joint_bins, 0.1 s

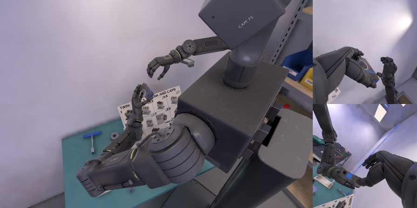R joints 58 74 -67 130 126 -21 -50, 417 -102 502, 21 58 -79, 27 74 62, 39, tips 13 13 104, 18 65 105, 3 65 105, -10 65 102, -23 68 91. L joints 46 31 -94 91 57 56 100, 431 -43 434, -25 -77 58, -97 23 -11, 81, tips 11 5 104, 17 -94 101, 2 -96 104, -11 -95 100, -23 -82 89. Torso joints 940. Base. Camera -23 361 976, 48 -50 -72, -75 -66 -4

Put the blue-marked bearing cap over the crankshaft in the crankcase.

125 127 129 127 131 129 125 124 128 128 128 128 128 128 128 128 128 128 128 128 128 128 128 128 128 128 128 128 128 128 229 128 128 128 128 128 128 128 128 128 128 128 128 128 128 128 128 128 128 128
